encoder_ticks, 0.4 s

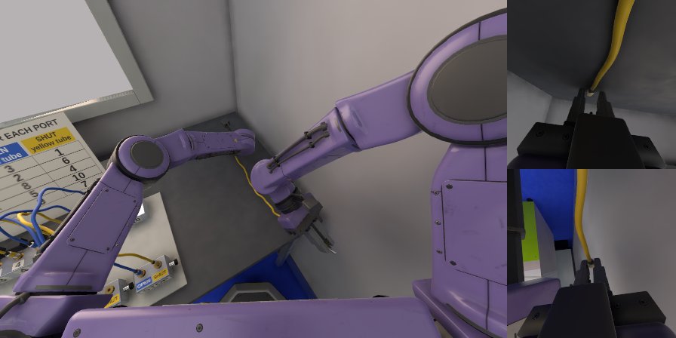R joints 141 -5 33 120 11 -105 41, 245 -178 1014, -60 -61 -52, 72 -70 0, 11. L joints 94 -2 46 56 -94 -67 -58, 708 83 883, 63 31 -71, -44 90 0, 24. Torso joints 779. Base. Camera 124 -2 1486, 60 -2 -80, -3 -100 0
3656,1991,2428,3415,2175,851,2518,11,3122,2024,2573,2689,980,1290,1392,24,779,0,0,2048

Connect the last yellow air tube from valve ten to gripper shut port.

3656,1990,2428,3415,2175,851,2518,0,3110,2019,2569,2669,975,1302,1383,24,779,0,0,2048
